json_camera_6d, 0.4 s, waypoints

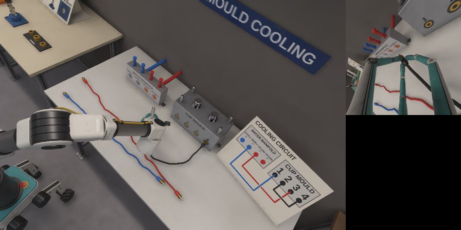R -104 -4 1125, -3 -39 92, -19 91 38, 14, tips 0 -12 198, 13 5 199, -14 5 199. Base. Camera 1030, 18 -56 -81
{"arm": {"position": [-0.104, -0.004, 1.125], "rotation": [0.982, 0.163, 0.099, -0.188, 0.906, 0.380], "gripper": 0.014, "thumb": [0.000, -0.012, 0.198], "index": [0.013, 0.005, 0.199], "middle": [-0.014, 0.005, 0.199]}, "base": [0.000, 0.000, 0.000]}

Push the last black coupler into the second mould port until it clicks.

{"arm": {"position": [-0.029, 0.071, 1.111], "rotation": [0.842, 0.509, -0.180, -0.400, 0.812, 0.425], "gripper": 0.000, "thumb": [0.000, -0.011, 0.198], "index": [0.005, 0.002, 0.197], "middle": [-0.005, 0.002, 0.196]}, "base": [0.000, 0.000, 0.000]}
